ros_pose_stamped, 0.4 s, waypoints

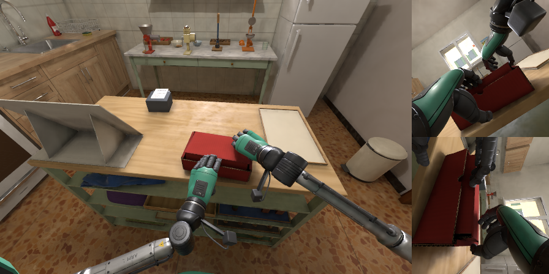R 525 -88 912, 69 -16 -71, 45 86 24, 46, tips 14 13 124, 19 78 126, 4 72 125, -13 67 122, -27 70 109. L 424 15 887, 75 -18 -64, -63 11 -77, 70, tips 15 -4 124, 21 -89 125, 4 -89 125, -12 -90 121, -28 -91 109. Base. Head 6 39. Camera 122 10 1340, 72 8 -69, 11 -99 -1
right_pose: {position: {x: 0.5245, y: -0.0883, z: 0.9118}, orientation: {x: 0.261, y: 0.887, z: 0.021, w: 0.380}}
right_gripper: {position: 0.0465}
right_thumb: {thumb_x: 0.0140, thumb_y: 0.0135, thumb_z: 0.1241}
right_index: {index_x: 0.0193, index_y: 0.0780, index_z: 0.1257}
right_middle: {middle_x: 0.0037, middle_y: 0.0719, middle_z: 0.1253}
right_ring: {ring_x: -0.0126, ring_y: 0.0674, ring_z: 0.1216}
right_little: {little_x: -0.0271, little_y: 0.0698, little_z: 0.1088}
left_pose: {position: {x: 0.4238, y: 0.0146, z: 0.8873}, orientation: {x: -0.574, y: 0.700, z: -0.339, w: 0.255}}
left_gripper: {position: 0.0696}
left_thumb: {thumb_x: 0.0148, thumb_y: -0.0041, thumb_z: 0.1243}
left_index: {index_x: 0.0212, index_y: -0.0888, index_z: 0.1252}
left_middle: {middle_x: 0.0045, middle_y: -0.0887, middle_z: 0.1252}
left_ring: {ring_x: -0.0120, ring_y: -0.0896, ring_z: 0.1215}
left_little: {little_x: -0.0279, little_y: -0.0911, little_z: 0.1086}
base: {forward: 0.0000, left: 0.0000, turn_left: 0.000}
head: {pan: 0.107, tilt: 0.674}

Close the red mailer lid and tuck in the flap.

right_pose: {position: {x: 0.5241, y: -0.0901, z: 0.9057}, orientation: {x: 0.259, y: 0.891, z: 0.012, w: 0.373}}
right_gripper: {position: 0.0493}
right_thumb: {thumb_x: 0.0150, thumb_y: 0.0145, thumb_z: 0.1242}
right_index: {index_x: 0.0213, index_y: 0.0790, index_z: 0.1257}
right_middle: {middle_x: 0.0037, middle_y: 0.0789, middle_z: 0.1253}
right_ring: {ring_x: -0.0126, ring_y: 0.0794, ring_z: 0.1216}
right_little: {little_x: -0.0271, little_y: 0.0818, little_z: 0.1088}
left_pose: {position: {x: 0.4209, y: 0.0149, z: 0.8874}, orientation: {x: -0.575, y: 0.700, z: -0.338, w: 0.255}}
left_gripper: {position: 0.0713}
left_thumb: {thumb_x: 0.0149, thumb_y: -0.0038, thumb_z: 0.1242}
left_index: {index_x: 0.0212, index_y: -0.0889, index_z: 0.1252}
left_middle: {middle_x: 0.0035, middle_y: -0.0918, middle_z: 0.1259}
left_ring: {ring_x: -0.0119, ring_y: -0.0895, ring_z: 0.1215}
left_little: {little_x: -0.0279, little_y: -0.0911, little_z: 0.1088}
base: {forward: -0.0001, left: -0.0002, turn_left: -0.001}
head: {pan: 0.105, tilt: 0.674}
